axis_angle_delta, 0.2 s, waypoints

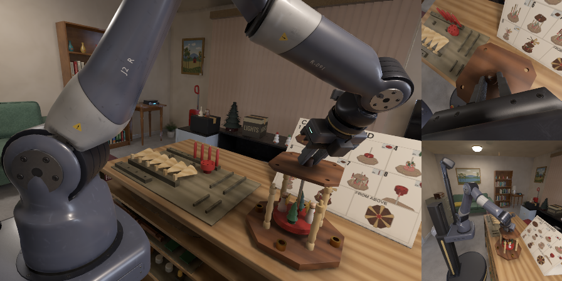R 485 -286 1108, 40 41 -82, 72 -70 0, 25. Base. Camera -52 -377 1287, 77 57 -30, 61 -79 7

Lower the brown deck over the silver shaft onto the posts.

position: 0.1 0.0 -2.3; rotation: -0.89 -0.06 -0.46 0.1; gripper: 1.7
base: 0.0 0.0 0.0
